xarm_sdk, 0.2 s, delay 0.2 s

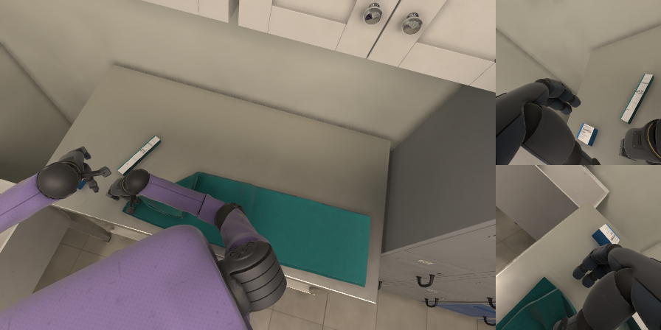R 472 -38 32, -5 -4 -100, 71 70 -6, 56, tips 17 5 106, 26 76 106, 7 76 106. L 477 -11 277, 0 0 -100, -100 0 0, 83, tips 17 11 104, 26 -92 107, 7 -92 107. Camera 20 -188 1034, 34 -26 -91, -48 -87 7
right.set_servo_cartesian([472.4, -37.8, 32.1, -176.4, -0.2, 134.7])
right.set_gripper_position(575)
right.move_thumb(16.9, 4.6, 105.6)
right.move_index(26.3, 76.1, 106.2)
right.move_middle(7.2, 76.1, 106.2)
left.set_servo_cartesian([476.9, -11.2, 277.2, 179.9, 0.1, -89.9])
left.set_gripper_position(850)
left.move_thumb(16.8, 10.8, 104.2)
left.move_index(26.3, -91.8, 106.5)
left.move_middle(7.2, -91.8, 106.5)

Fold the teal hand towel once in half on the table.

right.set_servo_cartesian([467.4, -45.4, 72.5, -177.5, -0.1, 134.7])
right.set_gripper_position(578)
right.move_thumb(16.8, 4.6, 105.4)
right.move_index(26.3, 76.0, 106.3)
right.move_middle(7.2, 76.4, 105.7)
left.set_servo_cartesian([477.0, -11.0, 277.1, 179.9, 0.0, -89.9])
